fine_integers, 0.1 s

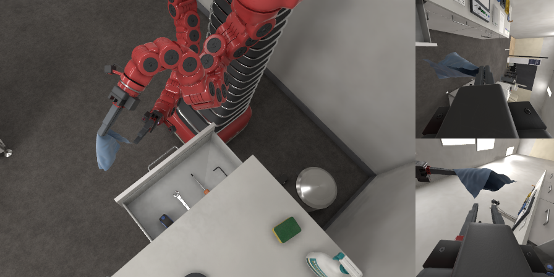R 601 171 353, 77 36 53, 56 2 -83, 31. L 696 180 581, 83 17 -53, 52 10 85, 2. Camera 739 561 1395, -29 -21 -93, -75 66 9
60071,17083,35301,-9790,4713,-12323,3065,69626,17956,58148,14748,17844,9950,161

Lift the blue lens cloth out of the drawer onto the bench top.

60141,15068,36271,-7940,5557,-11558,3065,69705,14570,58102,15205,17299,9630,1
